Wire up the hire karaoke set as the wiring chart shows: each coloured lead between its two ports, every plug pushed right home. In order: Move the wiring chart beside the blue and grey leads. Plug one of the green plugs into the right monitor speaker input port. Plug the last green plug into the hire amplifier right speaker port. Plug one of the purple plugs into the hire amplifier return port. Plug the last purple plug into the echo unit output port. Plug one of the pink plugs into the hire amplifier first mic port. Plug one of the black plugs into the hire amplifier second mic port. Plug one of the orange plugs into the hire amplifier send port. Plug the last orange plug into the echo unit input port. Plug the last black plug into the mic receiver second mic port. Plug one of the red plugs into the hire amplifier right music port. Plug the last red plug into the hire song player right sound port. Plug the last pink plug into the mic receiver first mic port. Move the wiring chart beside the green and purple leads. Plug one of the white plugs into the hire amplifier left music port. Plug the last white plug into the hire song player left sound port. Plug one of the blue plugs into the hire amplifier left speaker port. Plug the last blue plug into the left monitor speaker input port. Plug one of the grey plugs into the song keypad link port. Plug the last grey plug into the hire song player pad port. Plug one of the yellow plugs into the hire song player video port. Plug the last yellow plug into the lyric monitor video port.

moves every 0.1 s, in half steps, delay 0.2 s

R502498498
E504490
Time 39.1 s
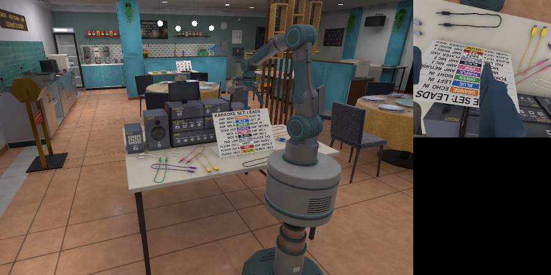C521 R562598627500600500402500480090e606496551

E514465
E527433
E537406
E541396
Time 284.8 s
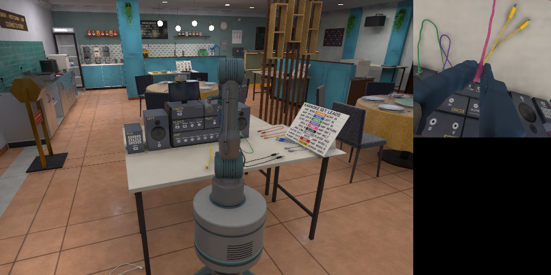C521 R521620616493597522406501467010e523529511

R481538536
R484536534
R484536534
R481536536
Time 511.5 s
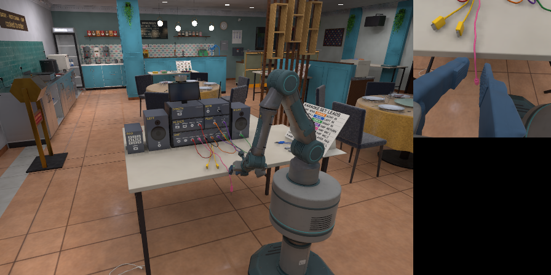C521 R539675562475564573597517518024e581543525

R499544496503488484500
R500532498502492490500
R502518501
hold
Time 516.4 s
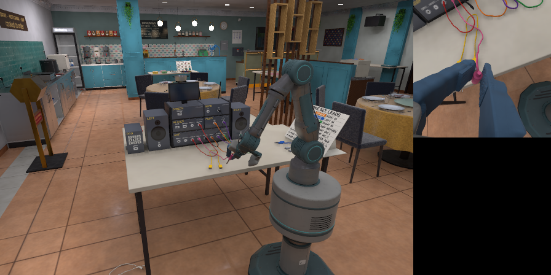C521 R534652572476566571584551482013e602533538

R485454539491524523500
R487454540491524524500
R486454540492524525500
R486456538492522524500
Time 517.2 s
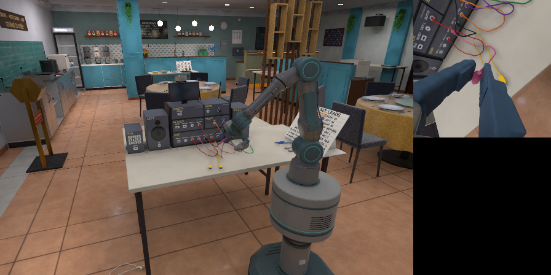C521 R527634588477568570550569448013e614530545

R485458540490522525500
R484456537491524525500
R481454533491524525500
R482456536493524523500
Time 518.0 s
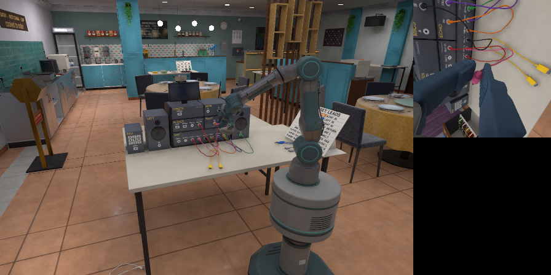C521 R519617605478571567504570428013e617529547

R494484534492524523500
R495488534491526523500
R497490536491526521500
R495490534492524521500
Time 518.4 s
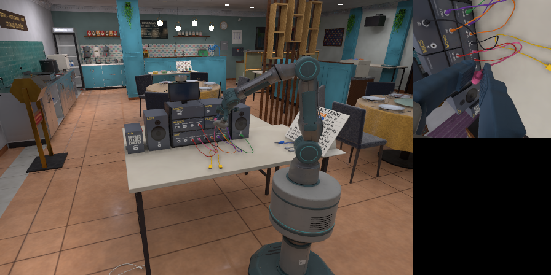C521 R517613613478571567479563425013e616530548

R495490532491526522500
R497490530493526522500
R497492532492526521500
R495492535493524521500
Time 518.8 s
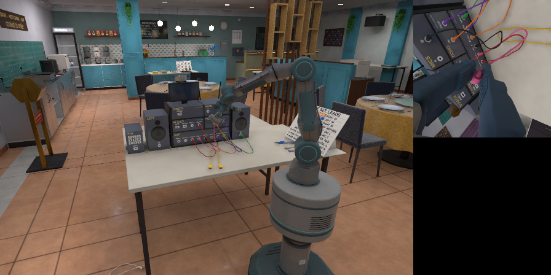C521 R516612620480573566456553428013e613530550

R495490536492524522500
R495490535492526523500
R495490534491526522500
R494490536492526521500
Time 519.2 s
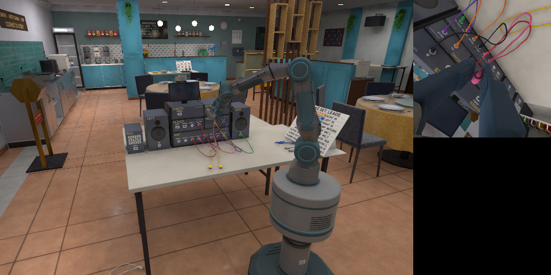C521 R514611628480574565435540435013e610531552

R495490537491526521500
R497490535493526522500
R498492532492524522500
R496490531492524521500
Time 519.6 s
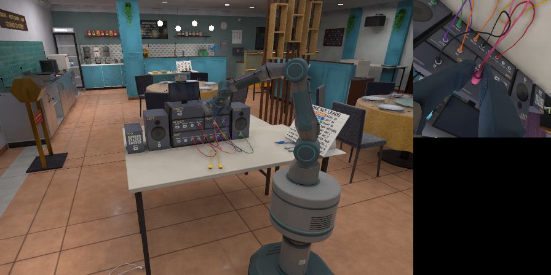C521 R513610636481575563419524447013e607532555

R494490534491524522500
R493498540493524520500
R495504544495520516500
R494516548497512510500
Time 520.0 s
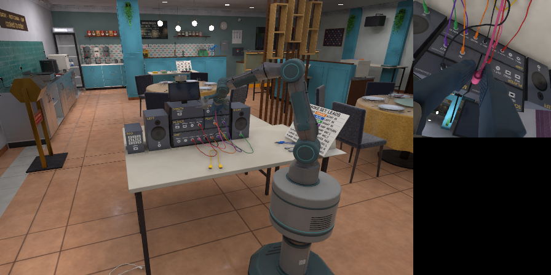C521 R511609643481576562408508462013e604533559

R493526555498506506500
R495534562
R495536564501500503500
R495530559
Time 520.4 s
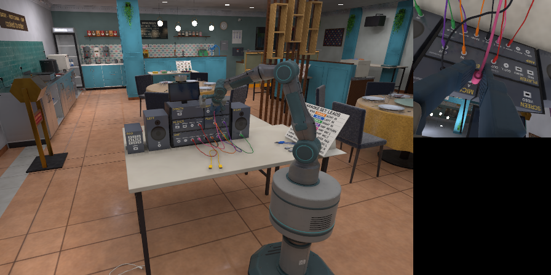C521 R509613655481577561405501470013e598535564

R494522551
R496510530
hold
hold
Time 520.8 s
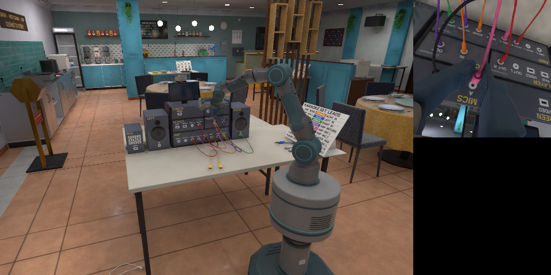C521 R507620667481577561405501469013e593539572

hold
hold
hold
R501498509
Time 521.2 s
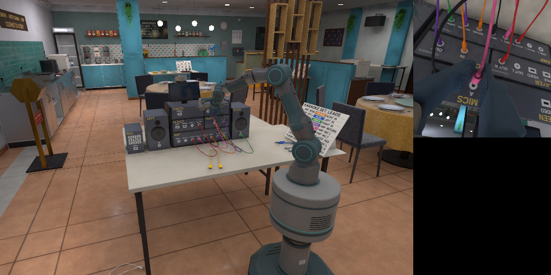C521 R507620667481576561405501469013e592540573

R499498516
R499500515
R501498504500502500500
hold
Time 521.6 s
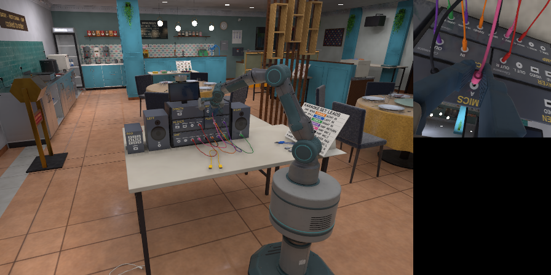C521 R507620669481577561405501469013e591540574

hold
hold
hold
R500500500
R497500501500498500500
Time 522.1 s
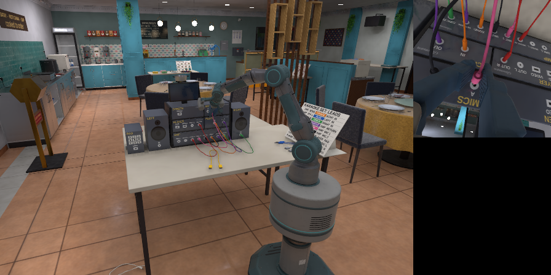C521 R507620670481577561405501470013e591541575

R495500503
R497498503
R499498504
R500498506
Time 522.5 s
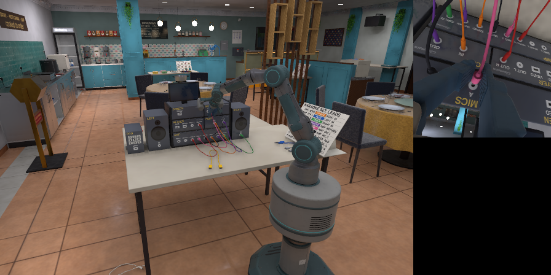C521 R506621670481577561405501469013e590541575

R500498506
R499498508
R499496510
R498496512
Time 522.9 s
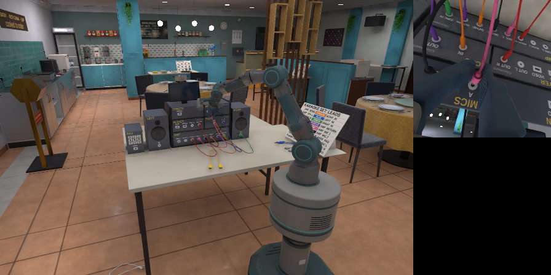C521 R505621672481577561405501469013e589542576

R497500516
R497500514
R496500511
R496500511
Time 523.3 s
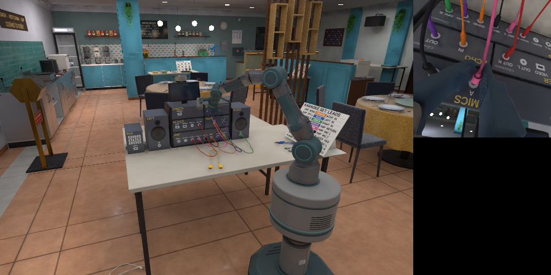C521 R504621675481576562405501469013e588543578

R497500509
R497500508
hold
hold
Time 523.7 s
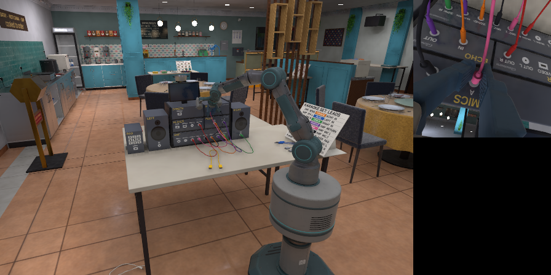C521 R504621676481576562405501470013e587544579

hold
R498500506
R497500508
R496500511
R496500513
R496500513
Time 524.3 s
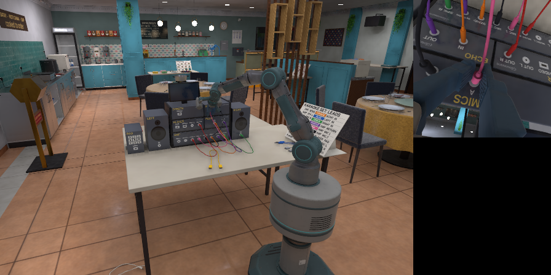C521 R504621677481577562405501470013e586545580

R496500511
R497500509
R497500509
R497500509
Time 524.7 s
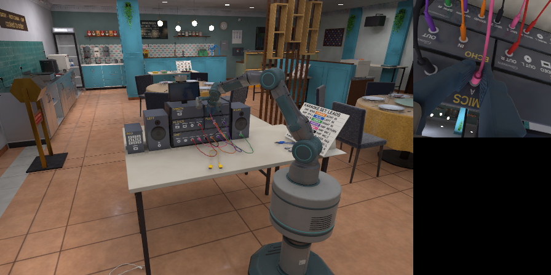C521 R503621678481577561405501470013e586545581

R497500509
hold
hold
R497500509501498503500
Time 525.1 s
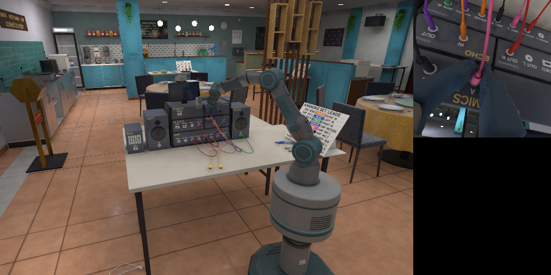C521 R503621679481577561405501470013e585546581

hold
hold
R499500504
R500500500
R501500498
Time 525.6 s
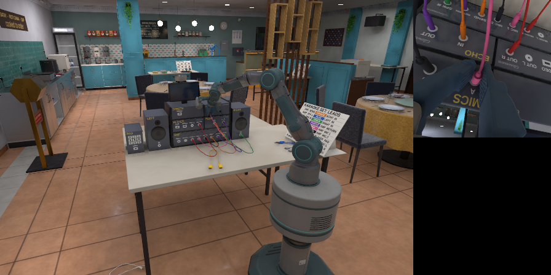C521 R503621679481576562405500470013e585546581

R501500496
hold
hold
R501500496498500499514
R501500496498500499508
